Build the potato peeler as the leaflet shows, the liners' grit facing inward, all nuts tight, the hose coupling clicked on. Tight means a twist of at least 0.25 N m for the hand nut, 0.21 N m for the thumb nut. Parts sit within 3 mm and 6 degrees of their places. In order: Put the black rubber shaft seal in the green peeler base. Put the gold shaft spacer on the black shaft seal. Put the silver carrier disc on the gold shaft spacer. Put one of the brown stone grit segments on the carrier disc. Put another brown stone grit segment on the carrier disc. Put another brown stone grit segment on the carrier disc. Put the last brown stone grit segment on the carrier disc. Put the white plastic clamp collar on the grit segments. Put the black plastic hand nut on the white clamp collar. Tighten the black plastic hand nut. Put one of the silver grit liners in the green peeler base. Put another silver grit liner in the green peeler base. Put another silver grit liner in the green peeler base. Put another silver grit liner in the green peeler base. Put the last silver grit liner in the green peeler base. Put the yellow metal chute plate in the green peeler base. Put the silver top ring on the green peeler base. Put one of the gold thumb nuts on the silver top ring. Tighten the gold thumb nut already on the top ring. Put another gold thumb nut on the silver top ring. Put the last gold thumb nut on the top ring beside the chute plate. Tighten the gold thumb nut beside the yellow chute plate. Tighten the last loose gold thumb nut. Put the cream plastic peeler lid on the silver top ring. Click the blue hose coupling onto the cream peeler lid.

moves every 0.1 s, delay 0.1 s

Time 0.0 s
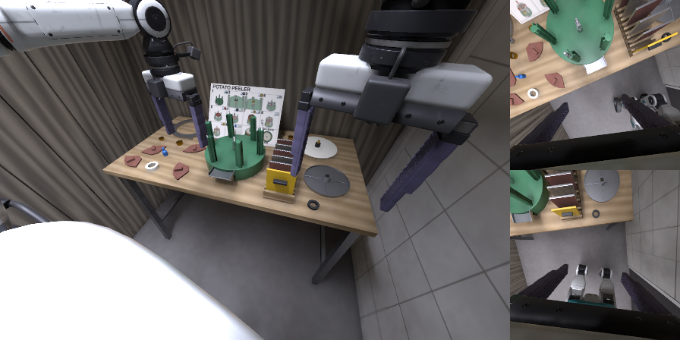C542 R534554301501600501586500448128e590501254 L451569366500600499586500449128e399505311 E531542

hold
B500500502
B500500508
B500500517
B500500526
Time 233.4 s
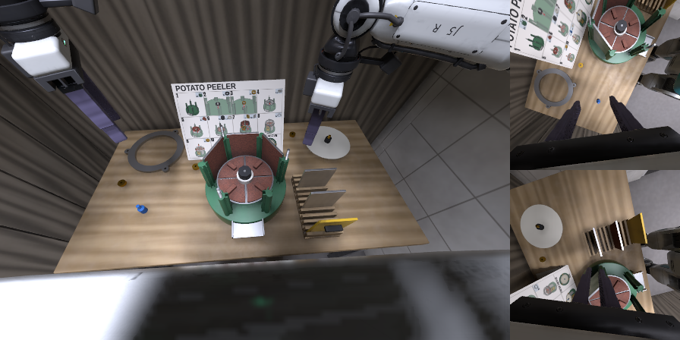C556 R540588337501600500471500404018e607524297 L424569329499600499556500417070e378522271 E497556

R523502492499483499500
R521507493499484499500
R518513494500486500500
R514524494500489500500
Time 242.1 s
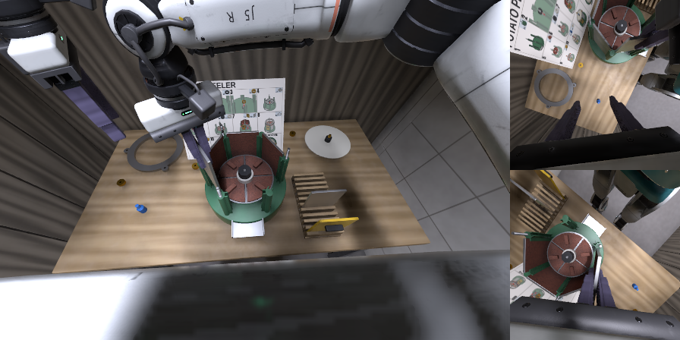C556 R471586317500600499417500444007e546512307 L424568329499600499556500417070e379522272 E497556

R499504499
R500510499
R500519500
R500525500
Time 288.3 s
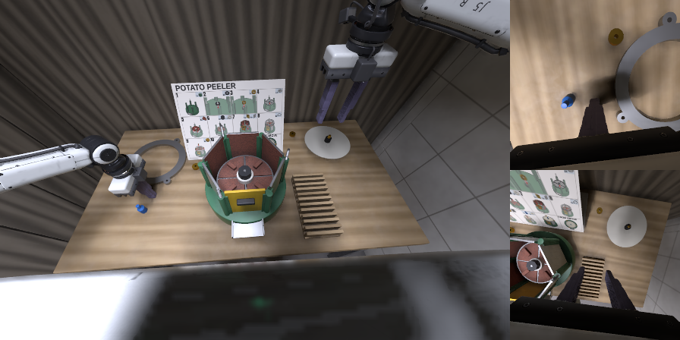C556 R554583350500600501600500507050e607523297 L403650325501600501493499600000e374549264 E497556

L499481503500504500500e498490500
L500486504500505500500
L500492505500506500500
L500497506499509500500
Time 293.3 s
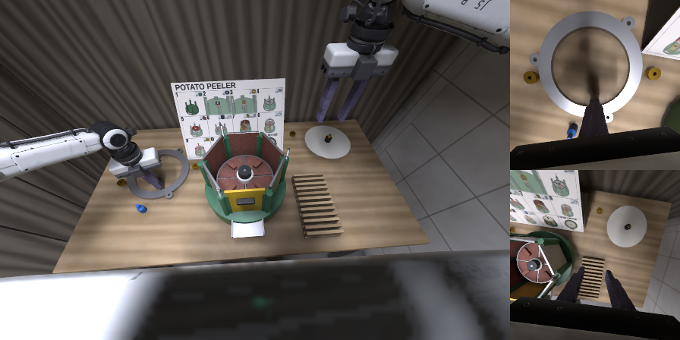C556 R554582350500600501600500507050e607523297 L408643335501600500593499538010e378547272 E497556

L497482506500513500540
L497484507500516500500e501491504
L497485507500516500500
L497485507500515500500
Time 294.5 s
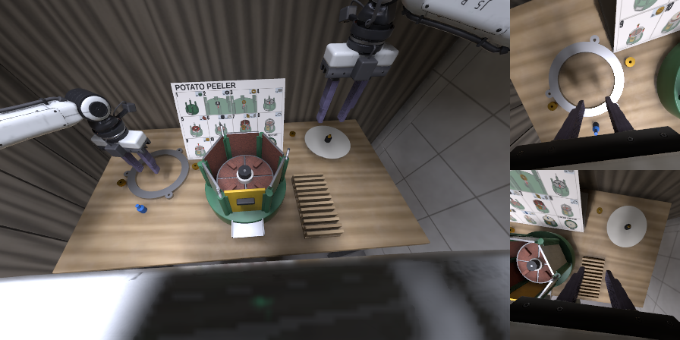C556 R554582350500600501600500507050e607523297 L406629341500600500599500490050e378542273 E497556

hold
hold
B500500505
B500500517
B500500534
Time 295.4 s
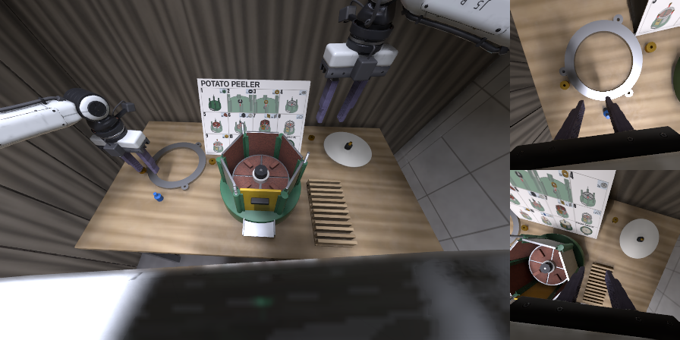C556 R554582350500600501600500507050e604523300 L405629341500600500599500490050e377542270 E497556

B500500551
R501500500 B500500537
R502500500 B500500519
L502500501
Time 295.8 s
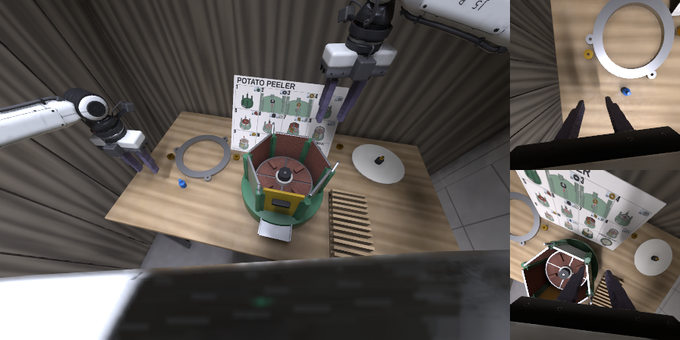C556 R554582350501600501600499507050e606523298 L406629341501600500599499490050e378542272 E497556

R502500500 B501500499
B503500499
B505500500
B506500500
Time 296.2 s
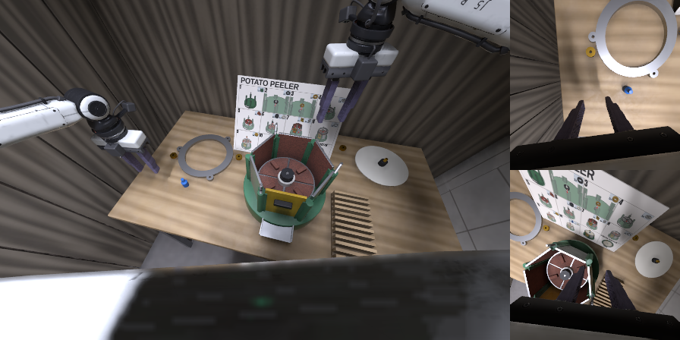C556 R554582350500600501600500507050e606523298 L406629341500600500599500490050e378542273 E497556

R500500500 B507500500
B508500500
B509500500
B509500500
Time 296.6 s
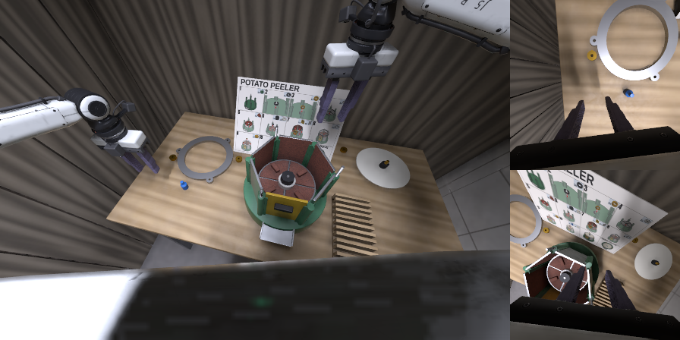C556 R554582350500600501600500507050e606523298 L406629341500600500599500490050e378542274 E497556

B510500500
B510500501
B510500501
B510500500
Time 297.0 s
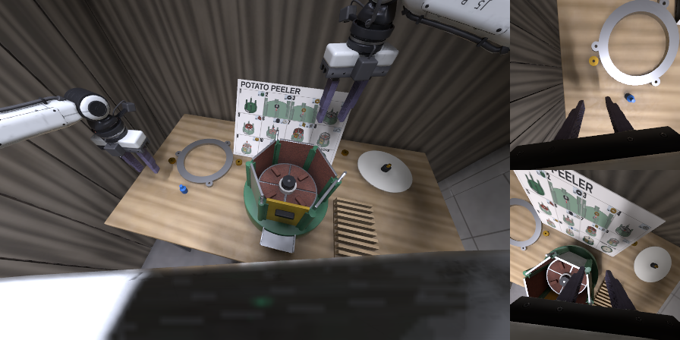C556 R554582350500600501600500507050e606523298 L406629341500600500599500490050e378542273 E497556

B510500499
B509500500
B508500500
B507500500
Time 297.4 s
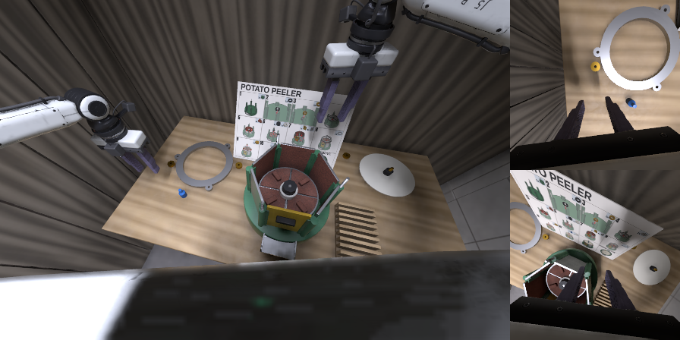C556 R554582350500600501600500507050e606523298 L406629341500600500599500490050e378542273 E497556

B506500500
B505500500
hold
B502500500
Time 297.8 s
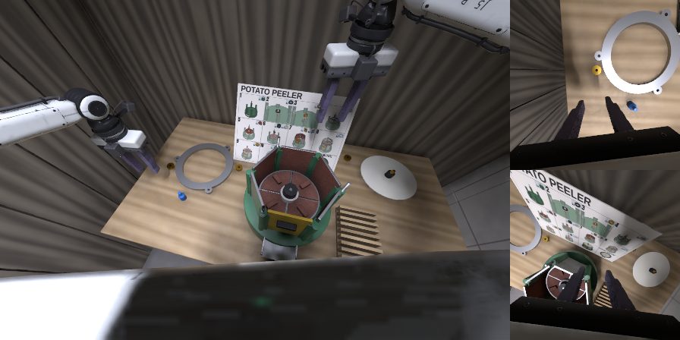C556 R554582350500600501600500507050e607523297 L406629341500600500599500490050e378542273 E497556

hold
hold
hold
hold
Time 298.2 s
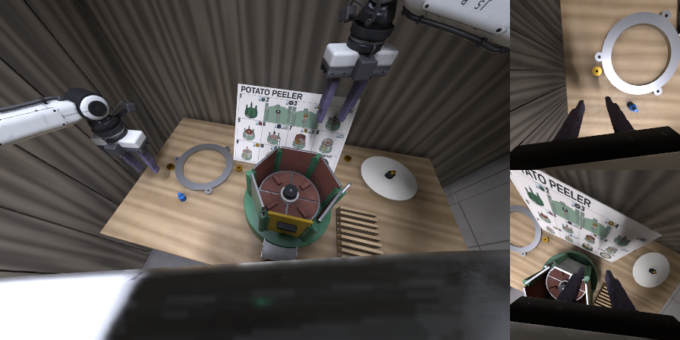C556 R554582350500600501600500507050e607523297 L406629341500600500599500490050e378542273 E497556

hold
hold
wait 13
R494500500500501500503 L502499504500502500503
R487500500500502500500 L505497510500503500500
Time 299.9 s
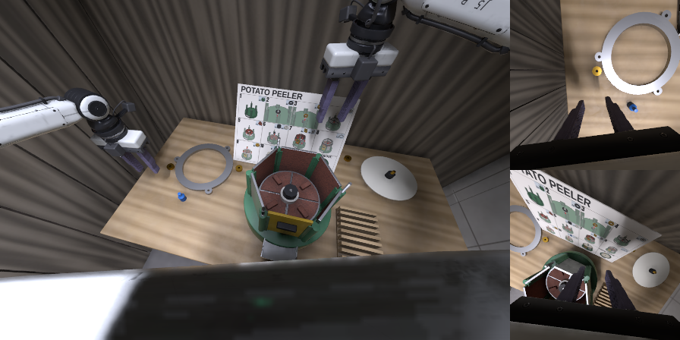C556 R554582350500600501600500507050e606523298 L406629341500600500599500490050e379542274 E497556

R480501501500503500500 L509496517500505500500
R473501501500504500500 L512495522500508500500
R463500500500506500503 L515493530500511500496
R455500499500507500495 L518492536500512500500
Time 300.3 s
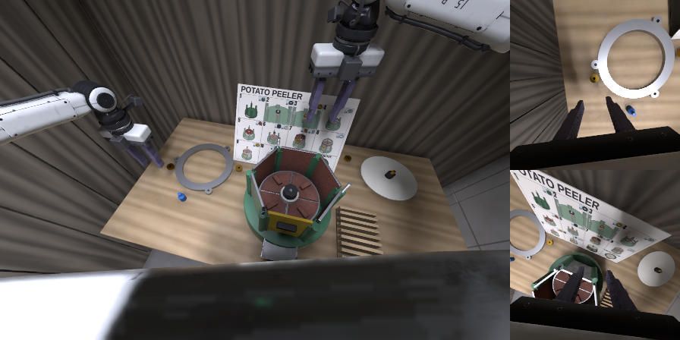C556 R543582350501600501600499502053e598522303 L410627349500600499598499480053e386542282 E497556

R451502499500507500500 L520492536500512500500
R449503499500508500500 L520492534500512501505
R448502499500508500505 L517492531501511501500
R448502499501508501500 L514494526501509500500
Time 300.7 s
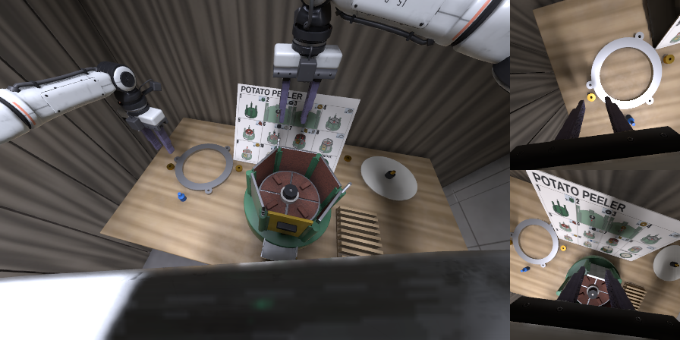C556 R522583349501600501599499490048e581522309 L419623365500600498592499462048e401543294 E497556

R449503498501508501500 L511496521501507500500
R450505499501508501500e456498505 L509497516501506501500
R450508499500510500500 L506497512501504501500
R451512498501511500500 L504498508501503500500
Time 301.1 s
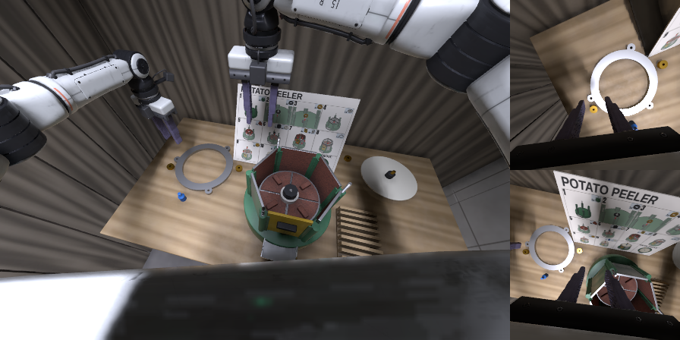C556 R499585349501600501597499477048e560521311 L424621373500600499588499452048e411543300 E497556

R454519496501512501500 L502499504
R457523496501512501500
R462528497500512500500
R468532498501510500500
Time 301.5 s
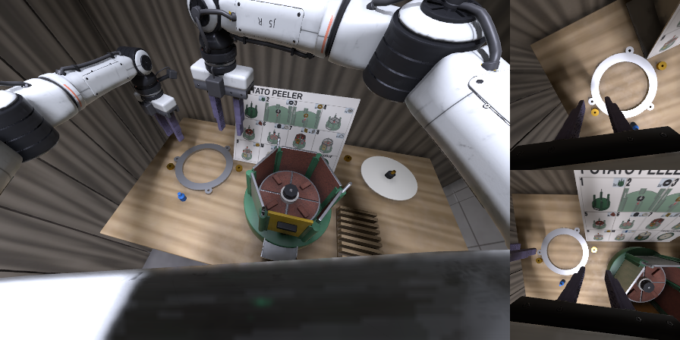C556 R479593347501600500591499460048e541527309 L425620375500600499587500451048e413543300 E497556

R477536499501507501500
R485538501501505501500
R493536501
R498532500
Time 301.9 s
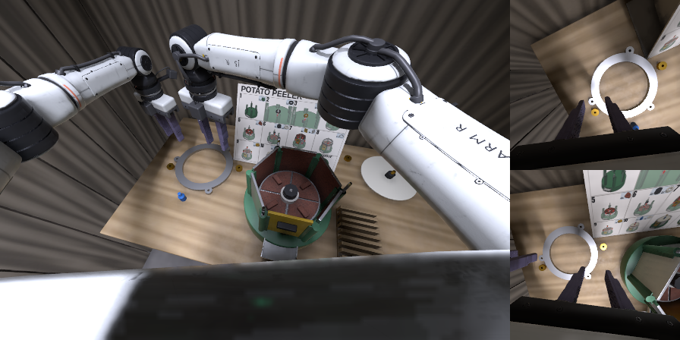C556 R470609347501600501587499450048e533536307 L424621375500600500587500451048e412543300 E497556

R501527500
R501522499
R501516500
R500510501
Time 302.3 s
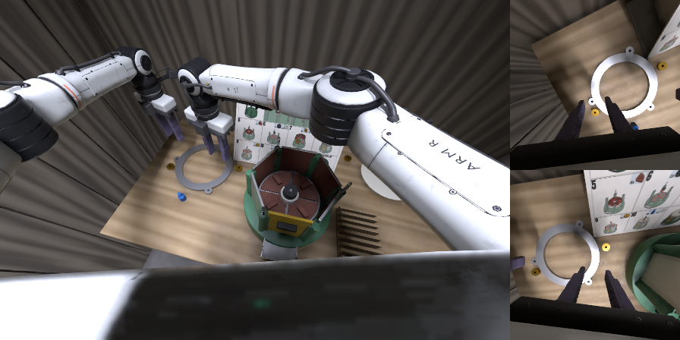C556 R470621347501600501587499450048e533541307 L424621375500600500587500451048e412543300 E497556

R499505500
hold
R500500500
hold
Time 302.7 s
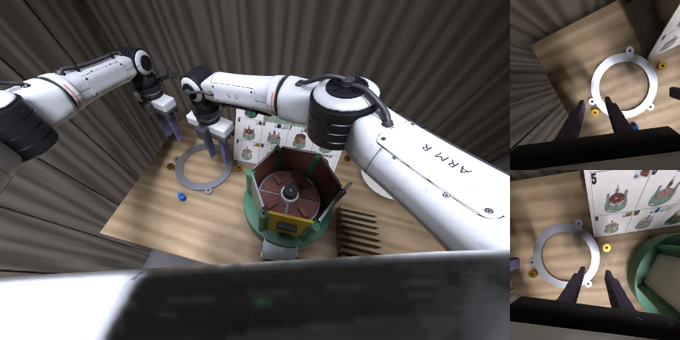C556 R470622347501600501587500450048e532542306 L424621375500600500587500451048e412543300 E497556

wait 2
R500502500 L500502500
R500508500e499507500 L500508500e502505502
R500517500e499515500 L500517500e503512502
R500522500e499520500 L500522500e502519502
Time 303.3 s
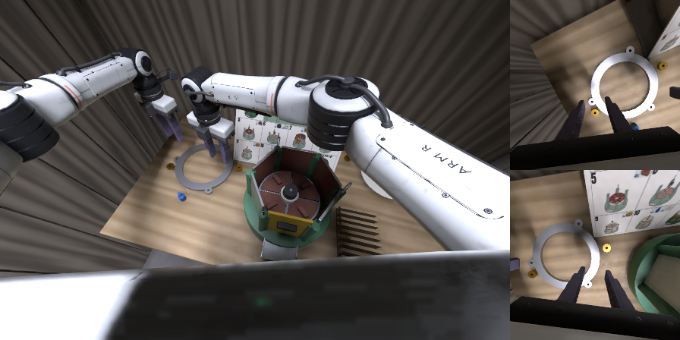C556 R470623347501600501587500450048e532544306 L424622375500600499587500451048e413544300 E497556

R500520500e500519500 L500520500e501520501
R499516500e499516500 L500516500e501516501
R500514500e499514500 L500514500500500500500e501514501
R500514500e500514500 L500514500e500514501
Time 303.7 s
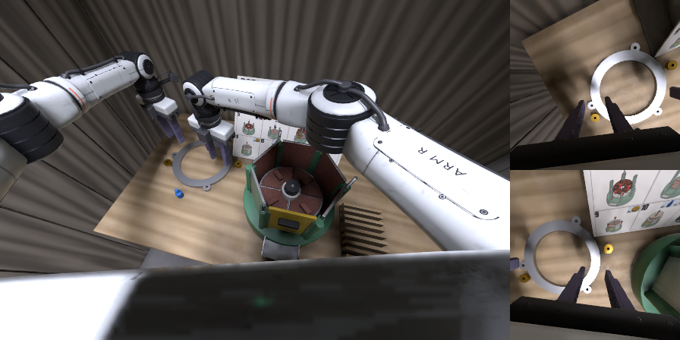C556 R470625347501600501587500450048e532545306 L424623375500600499587500451048e414545300 E497556

R500515500e500515501 L501515500e500515500
R500515500e500516500 L500515500e499516501
R500513500e501515501 L500514500e500515500
R500508500e501511501 L500509500e499511500
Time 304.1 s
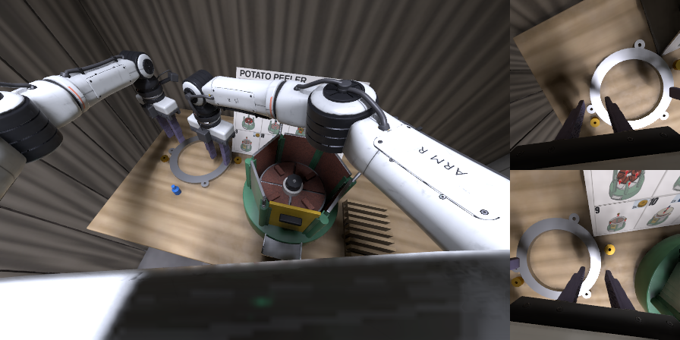C556 R470624347501600501587500450048e532544306 L424623375500600499587500451048e413545300 E497556

L500502500e499505501
hold
hold
hold
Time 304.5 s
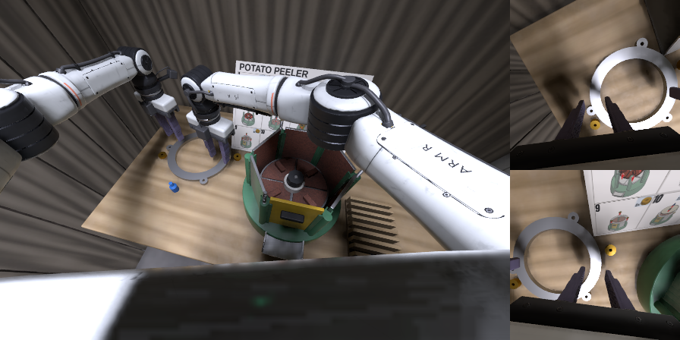C556 R470622347501600501587500450048e532542306 L425621375500600499587500451048e413543300 E497556

R500506499 L500507500
R500511499 L501512500
R501516499 L500516500
R501517499 L500517500
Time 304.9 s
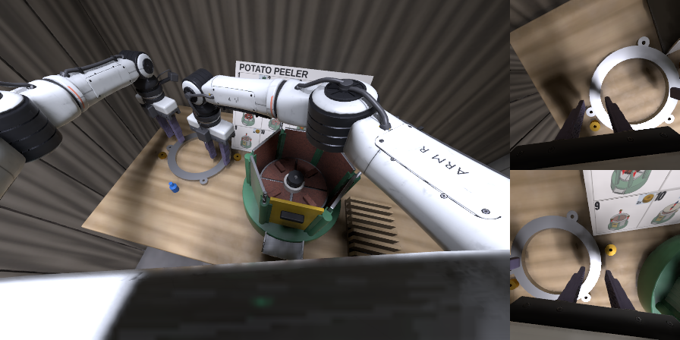C556 R470625347501600501587500450048e532545306 L425624375500600499587500451048e414545301 E497556

R501516499 L500517500
R500513500 L500514500
R500511500 L500511500
R500509500 L500508501
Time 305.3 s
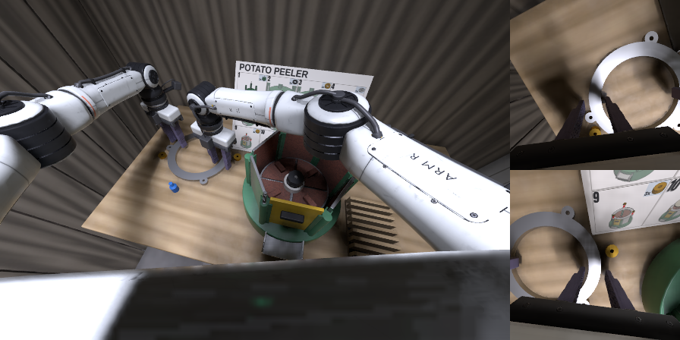C556 R470632346501600501587500450048e531548305 L424631375500600499587499451048e416549301 E497556

R500505500
hold
hold
L501502499
R500502501 L501503499
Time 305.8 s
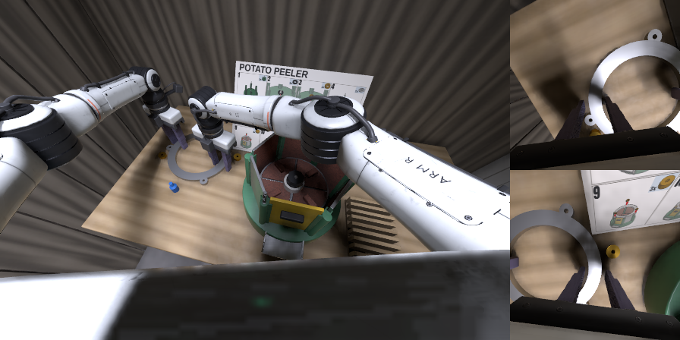C556 R470633346501600501587500450048e531549305 L425632375500600499587500451048e417549301 E497556

hold
hold
hold
R500502501500500500460 L501503499499500500460
R500502501500500500460 L501503499499500500460
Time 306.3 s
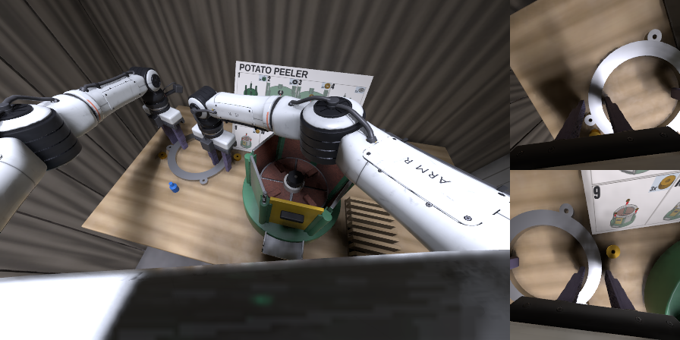C556 R470633347501600501587499450048e530549305 L425632375500600500587500451048e417549301 E497556

R500502500500500500460 L501503500500500500460
R500502500500500500460
R500502500500500500490
R500502501500501500490 L499503500500500500471
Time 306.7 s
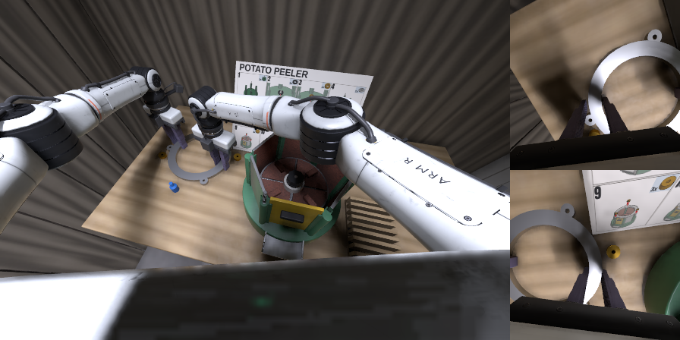C556 R470633347501600501587499451029e530549305 L425632375500600499587499451029e417549301 E497556

R500502501500501500490
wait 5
R500501501 L499502500
R500500501 L499500500
R500499501 L499499500
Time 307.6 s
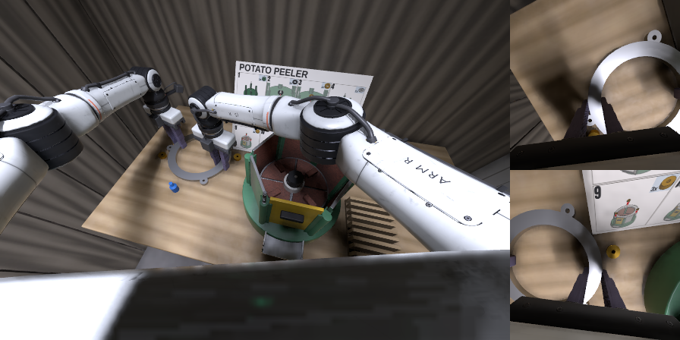C556 R470633346501600501587499451029e531549305 L425632375500600499587500451029e417549301 E497556

R500498500 L499498500
R500496500 L499496500
R500494501 L500494500
R501493501 L500493500
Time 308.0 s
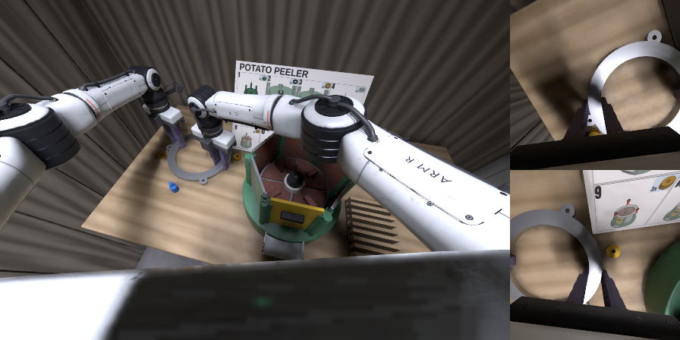C556 R470632346501600501587499451029e531548305 L425631375500600499587499451029e417548301 E497556

R501492501 L500493499
R500492500 L500493499
R500493500 L499494500
R500494501 L500495500
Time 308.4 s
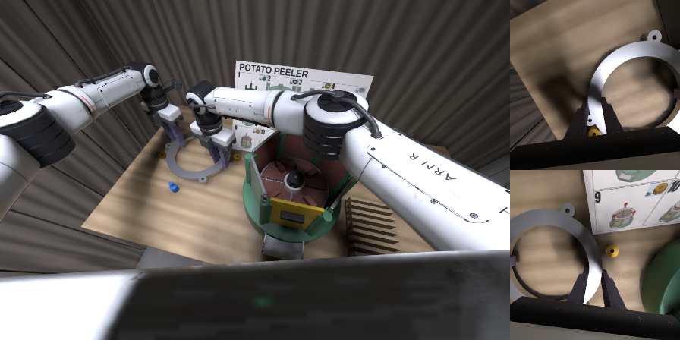C556 R470630346501600501587499451029e531546305 L425629375500600499587499451029e415547301 E497556

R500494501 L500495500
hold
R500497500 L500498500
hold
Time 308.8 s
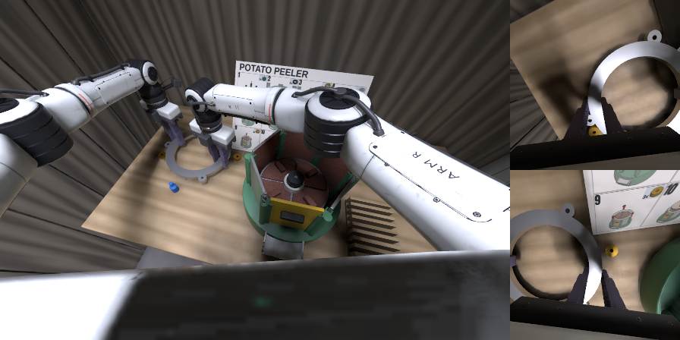C556 R470628346501600501587499451029e532546305 L425628375501600499587499451029e415547300 E497556

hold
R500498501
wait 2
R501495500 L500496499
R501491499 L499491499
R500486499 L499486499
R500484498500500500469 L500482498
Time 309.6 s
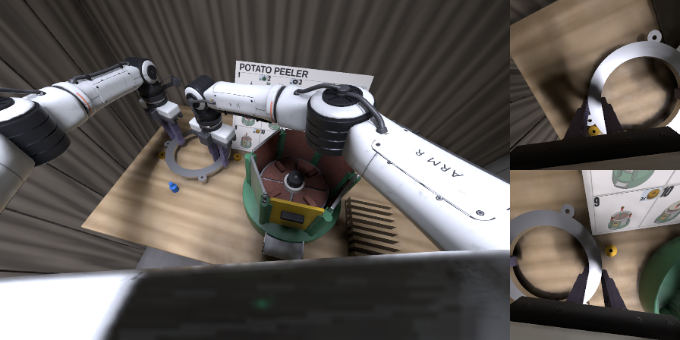C556 R470626346501600501587500450032e533544306 L425626374499600500587500451029e413545300 E497556

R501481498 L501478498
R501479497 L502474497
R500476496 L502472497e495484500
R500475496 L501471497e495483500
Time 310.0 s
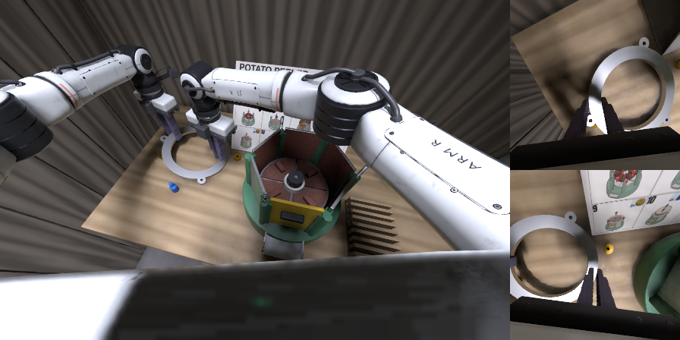C556 R471617345501600501587500450000e536538308 L425616374500600500587500451031e410540299 E497556

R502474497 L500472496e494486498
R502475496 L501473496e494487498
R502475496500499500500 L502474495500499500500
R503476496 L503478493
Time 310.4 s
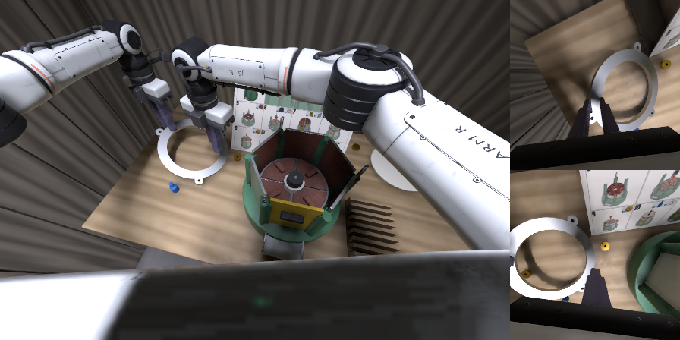C556 R471606344501600501587500451000e538533309 L426605373500600500587500451000e407534298 E497556

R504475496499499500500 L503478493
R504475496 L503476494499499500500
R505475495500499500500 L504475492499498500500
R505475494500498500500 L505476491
